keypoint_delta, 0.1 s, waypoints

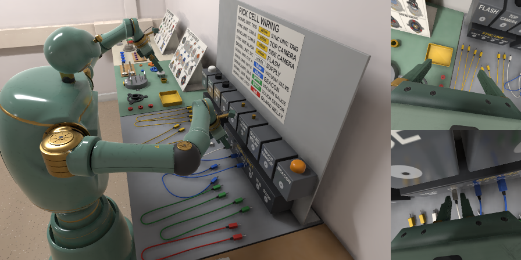R 125 674 842, 48 87 15, 29 0 -96, 22. L -183 487 1224, 48 87 14, 28 0 -96, 110. Camera 742, 0 58 81, 100 0 0

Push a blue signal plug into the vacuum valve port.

R468484456489500512499500516 L501500500499500499499501499
